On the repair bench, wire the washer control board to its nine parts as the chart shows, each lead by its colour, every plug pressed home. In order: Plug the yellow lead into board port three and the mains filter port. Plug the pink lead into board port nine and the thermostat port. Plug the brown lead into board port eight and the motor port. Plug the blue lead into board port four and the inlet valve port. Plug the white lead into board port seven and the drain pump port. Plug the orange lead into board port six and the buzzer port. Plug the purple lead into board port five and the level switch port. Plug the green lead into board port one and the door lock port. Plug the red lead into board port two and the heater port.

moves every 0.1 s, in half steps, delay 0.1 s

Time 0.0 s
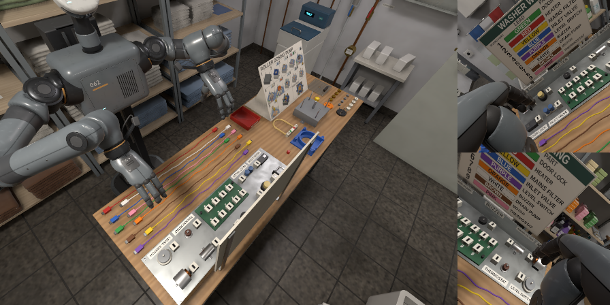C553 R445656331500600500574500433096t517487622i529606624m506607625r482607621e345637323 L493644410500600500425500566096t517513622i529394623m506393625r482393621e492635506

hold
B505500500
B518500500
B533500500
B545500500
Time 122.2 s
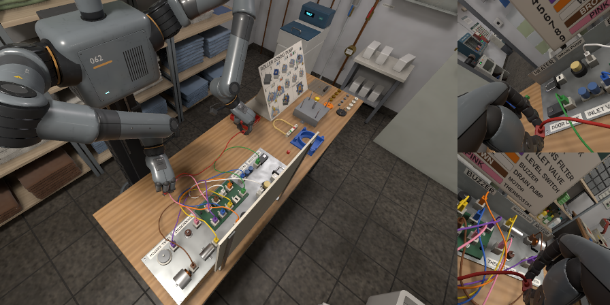C553 R457678340490599487548493412002t515533623i524558624m506545563r486543556e410572316 L528676411508599509408504538001t515465623i525441625m506455563r486457556e511560470

R599502501519500480500 L570498443475500520500t507481493e508544533
R601500503521500479500 L571502445475500520500e511544515
R601500501521500479500 L572502447475498520500e513542502
R598500499519500480500 L572502447475498522500e515532481
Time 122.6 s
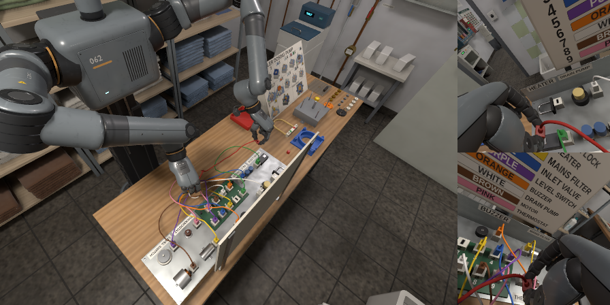C553 R483677341507600504547500412002t515533623i524558624m506545563r486543556e413577316 L545676396492599488407497538001t515466623i525441625m506455563r486457556e514571477

R596498500519502480500 L570500443475498520500e517538474
R596500500521502479500 L568500442474498518500e516560491
R592506501521500479500t508520493i499481491 L560512448475498520500e516582497
R587514503519500480500 L550528458475498520500e512594498
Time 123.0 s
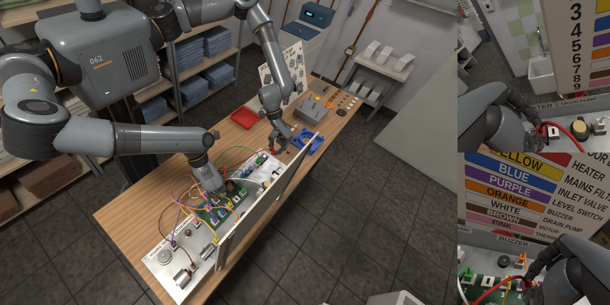C553 R502677342520597517547506412002t515533623i524558624m506545563r486543556e416582317 L558675385479594472408491538001t515466623i525441625m506455563r486457556e516578474

R567536507519500480500 L531550472476498518500
R542562508519500480500 L510572486478498517500
R517572507518502482500 L498576492481498514500
R498572507513502488500e501550504 L493566496486498510500e483594507
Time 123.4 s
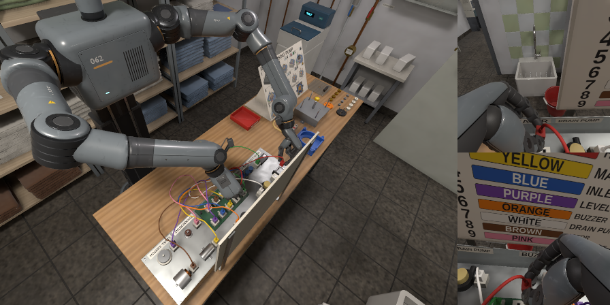C553 R518683343533589530548511413002t517533623i524558624m506545563r486543556e420593319 L567684378467584458409485539001t515466623i525441625m506455563r486457556e518599474

R492560507508500491500e504534507 L491550499492498507500e486570502
R494544506e504524507 L494538500e487548500
R495528506e504518505 L496522499e493528498
R497516503e501510504 L496516501e496518499
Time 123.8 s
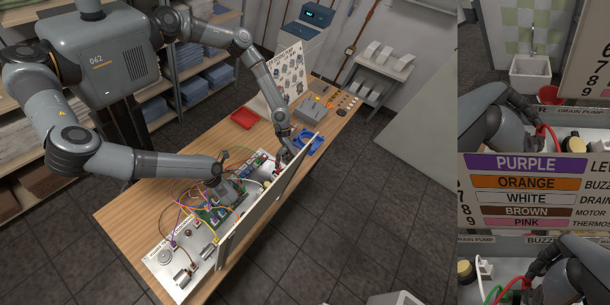C553 R518696345539585536549514414002t517533623i524558624m506545563r486543556e421601320 L566695377464580452410483540001t515466623i525441625m506455563r486457556e515614475

R499510502 L498508499
R498504501t502520493
hold
hold
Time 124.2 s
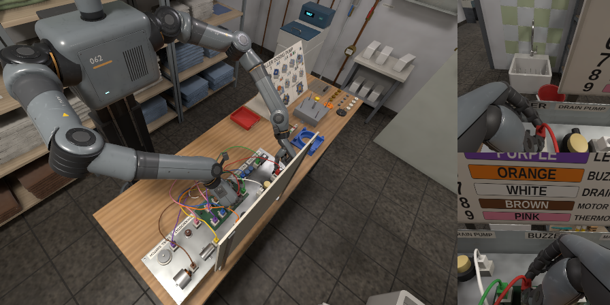C553 R518698345539585536549514414002t517533623i524558624m506545563r486543556e421603321 L566697377464580452410483539001t515466623i525441625m506455563r486457556e514617475

hold
Lt507481493
R500498500502502499500
R502500499506508505500 L498504499501498504500
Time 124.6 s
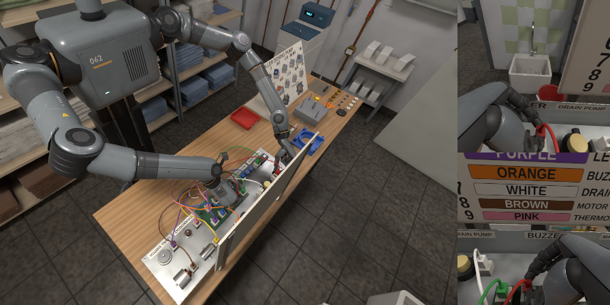C553 R518698345539585536549514414002t514533623i524557624m506545563r486543556e421603321 L566697377464580452410483539001t516466623i525441625m506455563r486457556e514617475

R504504499512518511500 L496512499504496507500
R504506499512516511500 L496514499504496505500
R500508500 L498514501e497512497
R499508502 L498510501e496516499
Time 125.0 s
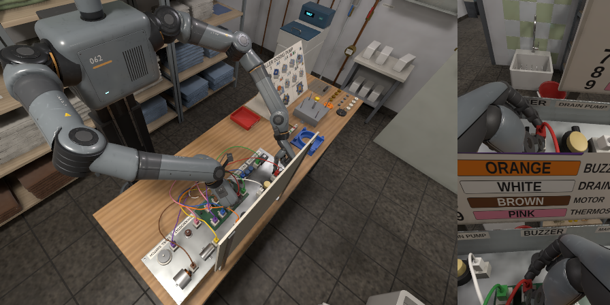C553 R518699345538584538539522411001t513533623i524557624m506545563r486543556e422604322 L565699377462579452409479537001t517466623i525441625m506455563r486457556e514617473

R498510501 L498508501
R500512500 L500504500
R500514500498500501500 L500508500502500499500
R499514498
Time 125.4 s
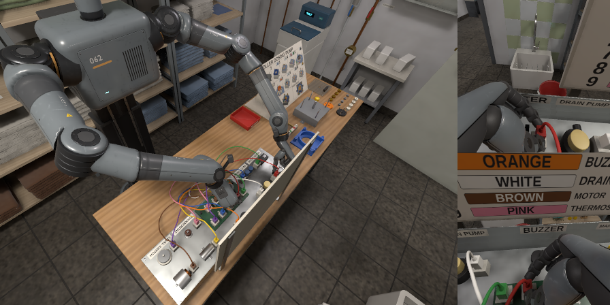C553 R518700345538584538539523411001t513533623i524557624m506545563r486543556e422605322 L565700377462579452409479537001t517466623i525441625m506455563r486457556e514619473

hold
R500510500501500502500
R500510500
Rt505520493i498480491 Lt506480493i498521491
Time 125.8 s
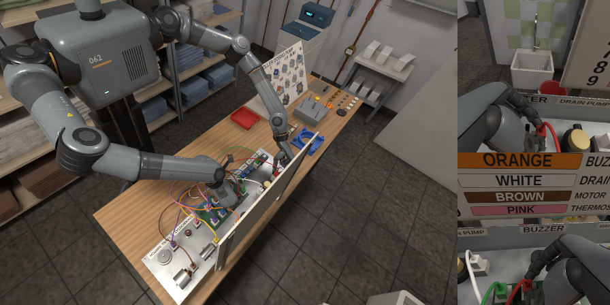C553 R518701345537585537539522411001t514533623i524557624m506545563r486543556e423605323 L565701377463580453409479537001t517466623i525441625m506455563r486457556e514619473

R499512498495500506500t506525491i498476489 L498508499503500497500t506475490i498525488
R499514498488498514500t506525490i498476488 L497512497508500493500i498526487
R499516498482498518500i498475488 L497514497512500492500
R501520498482498518500t507526490 L498518499514500492500
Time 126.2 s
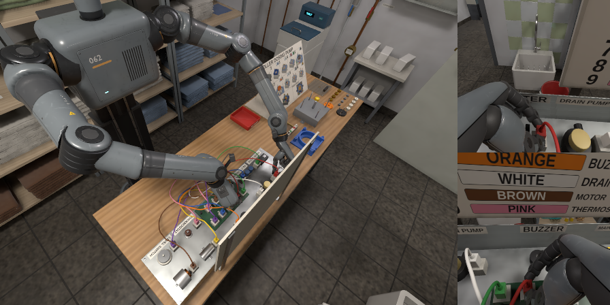C553 R518701345533588533538520410001t513533623i524556624m506545563r486543556e425605325 L565701377465582454409481536001t517466623i525441625m506455563r486457556e514617472

R502522499484500515500 L498522499514502492500
R502524499488500514500 L498526499514502492500
R502524499489500512500 L499528498512500492500
R500526500492500509500 L499526498511500495500
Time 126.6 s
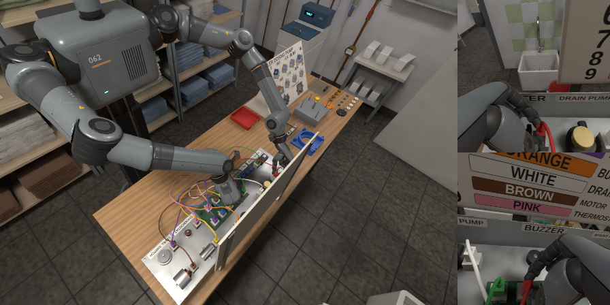C553 R518702345524594523537513408001t512533623i524556624m506545563r486543556e429604330 L565702377471588461407485535001t517466623i525441624m506455563r486457556e517611468

R500528500 L500526500509500495500
R499530498 L500528500
R499524498499498504500 L500524500t503474490i498525488
R500516500 L500516500
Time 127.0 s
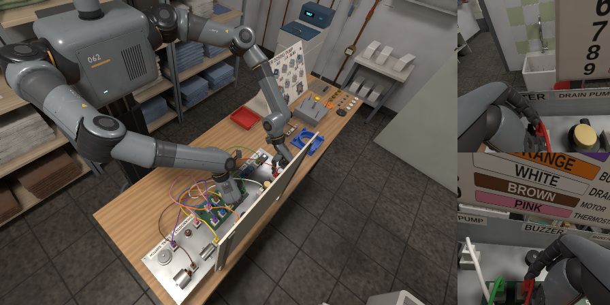C553 R518703345522595520536511408001t512533623i524556624m506545563r486543556e431605331 L565702377476590465407488534001t516466623i525442624m506455563r486457556e518608465

R500508500 L500506500
R498498501 L500498500
R498496501 L498496501
hold
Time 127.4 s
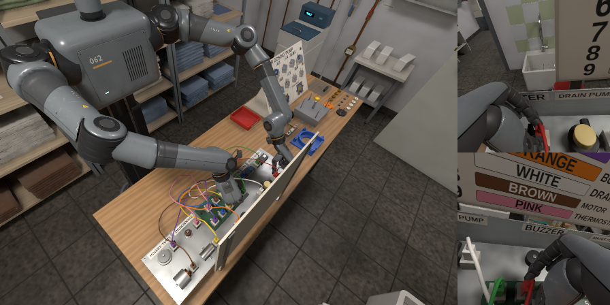C553 R518702345520596520537511408001t512533623i524556624m506545563r486543556e431604331 L565702377475591466407487534001t514466623i525442624m506455563r486457556e518606465

Lt507475490
hold
Rt508527490i498475487 Lt506478491i498523489
Rt507523492i498480490m500499501r500500501 Lt503490497i499511496
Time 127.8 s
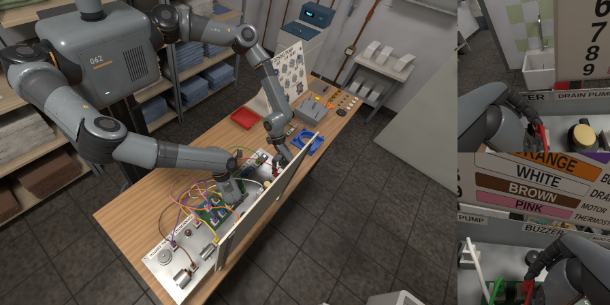C553 R518702345520596520537512408001t512533623i524556624m506545563r486543556e431604331 L565702377474591466407486534001t514465623i525441624m506455563r486457556e519605465

R498500499t506509498i500494497m500499505r500499505 Lt499500500i500499500
Rt505497500i500507500m500498508r500498508 Lt500501500
R498498501t505494501i501510501m500500507r500500507 L500496500t500501500i500499500
R500492500t505493501i501510501m500501508r500499507 L502492499t500502500i500499500
R500486500t503497501i500503501m500501507r500499506 L502488499t500501500i500501500
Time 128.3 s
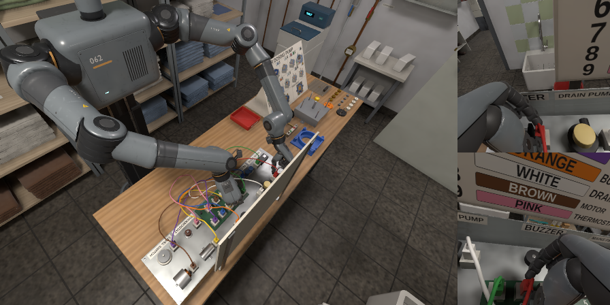C553 R518702345520596520537511408006t515530623i525562624m506543571r487541563e431603331 L564701377475591466407486534004t514467623i525438625m506455563r486457556e518605465

R499468496t500499500i500501500m500500506r500499505 L501474502t501506500i500496500m500501502r500501502
R496444493m500500502r500500503 L501454504t502501500i500500499m500501505r500501505
R482432489t499499500m500500498r500501500 L500440508t502504500i500496500m500500506r500501505
R468430485t500499500r500500498 L500436515t502501500i500499500m500500506r500501506
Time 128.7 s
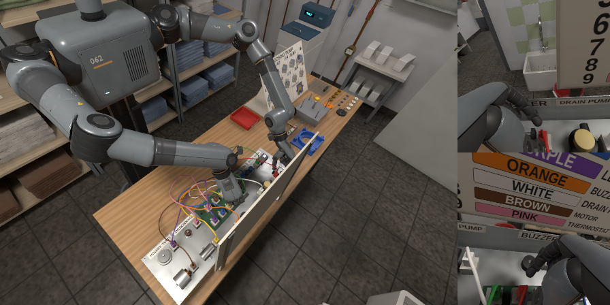C553 R518695344520596520537511408012t517527624i525566625m506544578r487540569e429598328 L565696377475591466407487534008t515471623i525437625m506456565r487458559e519601467

R451438475t500494500i501506500 L488438529t501507500i500493500m500500506r500501505
R435452465t500499500i500501500 L472444540t501502500i500498500m500500505r500501504
R423460459t500495500i501505500r500500499 L461450550t501506500i501494500
R416464459t500500499i500501500 L452454554t500501500i500498500r500500501
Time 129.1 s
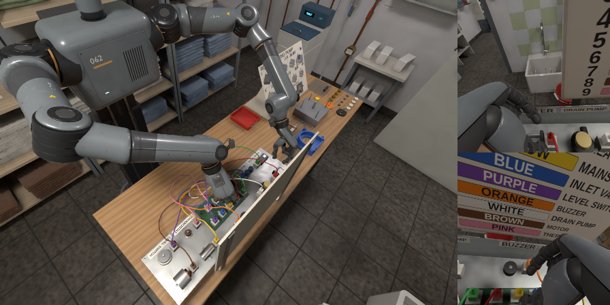C553 R508681338520596519537511408017t517523624i526570625m506544575r487540568e420587319 L563682383475591466407487533014t516475623i525432625m506456573r487460565e517591476

R417466461t500494500i501506500 L450458555t500507500i501493500
R422466463t500499500i500502500 L454462554t500502500i500498500
R439472471t500494500i501505500 L465470542t500506500i500494500
R461482481t500490500i501509500e462478491 L477480528501502502500t500510500i501491500
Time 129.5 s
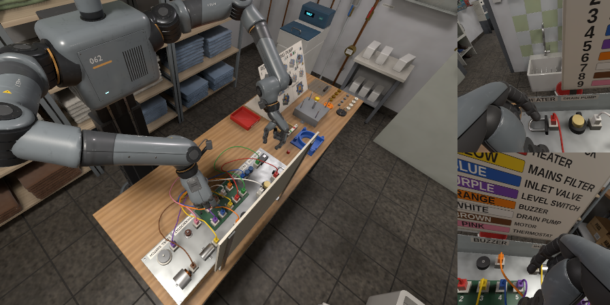C553 R490673330521596520537511408023t517520624i526574625m506544575r487540567e403578310 L553673395475591466407487533022t517480623i526427625m506456574r487460566e511582490

R480494489t500489500i501510500e480482498 L488492514t500511500i501490500
R494498495e494494500
hold
hold
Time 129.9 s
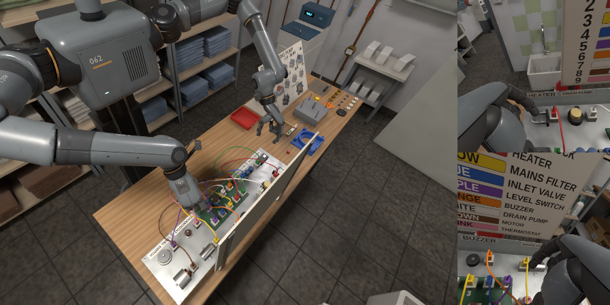C553 R484670327520596520537511408037t517510624i527583625m506544575r487540567e397574309 L549670399475591466407487534037t517490623i527417625m506456574r487460566e508580494

hold
hold
hold
hold
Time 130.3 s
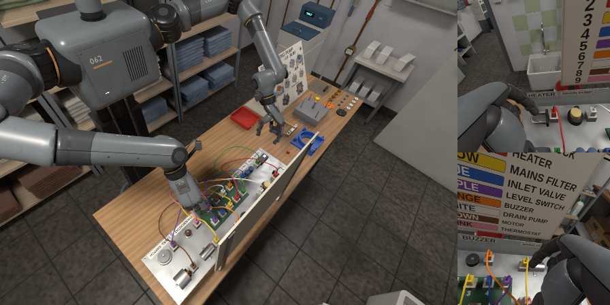C553 R484670327520596520537511408039t517508624i527584625m506544575r487540567e397574309 L549670399474591466407486534038t517491623i527417625m506456574r487460566e508580494

hold
hold
hold
hold
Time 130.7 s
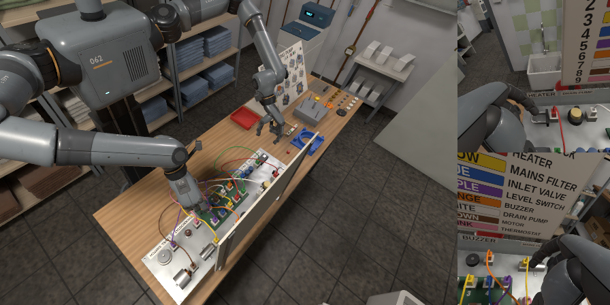C553 R484670327520596520537511408039t517508624i527584625m506544575r487540567e397574309 L549670399474591466407486534038t517491623i527417625m506456574r487460566e508580494

hold
hold
hold
hold
